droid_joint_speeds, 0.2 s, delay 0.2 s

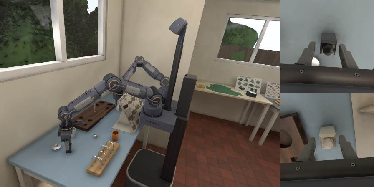R joints -10 64 22 94 -56 48 -18, 443 20 52, 0 0 -100, -100 5 0, 50. L joints 42 55 -17 53 1 58 -12, 435 646 52, 0 0 -100, -62 78 0, 50. Torso joints 595. Base. Camera -175 1153 721, 31 -87 -37, -92 -38 11

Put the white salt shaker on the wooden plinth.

[0.00, 0.03, -0.02, -0.01, -0.02, -0.02, 0.01, 0.55, 0.01, 0.02, 0.00, 0.01, 0.00, -0.03, 0.00, 0.55, -0.001, 0.000, 0.000, 0.00]
